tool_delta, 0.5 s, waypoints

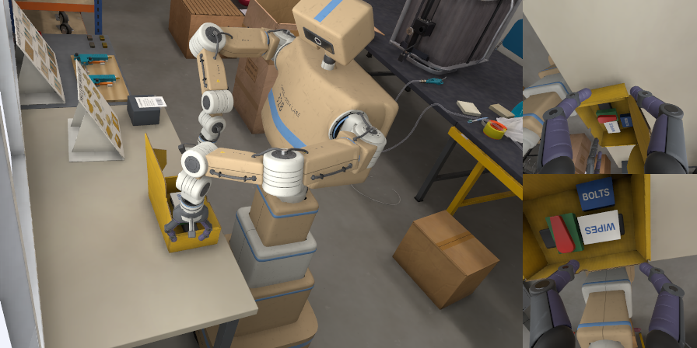R 3 1027 1181, -6 100 -3, -20 2 98, 92, tips 0 -55 146, 0 54 147. L 1 986 883, 3 99 14, -98 6 -19, 59, tips 0 39 146, 0 -36 147. Base. Camera 1942, 13 62 77, 98 -21 0

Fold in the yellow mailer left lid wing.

R494486505499501479506t500497500i500504500 L514531500499497479466t500481498i500521497 B500500499
